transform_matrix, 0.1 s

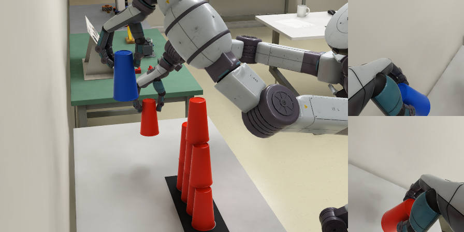R 898 -107 248, 2 0 -100, 100 7 2, 51, tips 21 20 153, 30 92 155, 6 91 155. L 909 301 558, 0 0 -100, -99 14 0, 51, tips 21 -20 153, 30 -91 154, 6 -91 154. Base. Camera 657 1653 964, 7 -92 -39, -100 -7 -2
right matrix: -0.074 0.997 0.015 0.898 0.997 0.074 0.002 -0.107 0.001 0.015 -1.000 0.248; gripper: 0.051; thumb: 0.021 0.020 0.153; index: 0.030 0.092 0.155; middle: 0.006 0.091 0.155
left matrix: -0.138 -0.990 -0.002 0.909 -0.990 0.138 -0.001 0.301 0.001 0.002 -1.000 0.558; gripper: 0.051; thumb: 0.021 -0.020 0.153; index: 0.030 -0.091 0.154; middle: 0.006 -0.091 0.154
base: 0.000 0.000 0.000

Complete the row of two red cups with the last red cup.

right matrix: -0.133 0.991 0.005 0.870 0.991 0.133 0.001 -0.075 0.000 0.005 -1.000 0.287; gripper: 0.036; thumb: 0.021 0.025 0.153; index: 0.030 0.088 0.154; middle: 0.006 0.089 0.154
left matrix: -0.139 -0.990 -0.001 0.909 -0.990 0.139 -0.001 0.301 0.001 0.001 -1.000 0.558; gripper: 0.036; thumb: 0.021 -0.026 0.153; index: 0.030 -0.089 0.154; middle: 0.006 -0.089 0.154
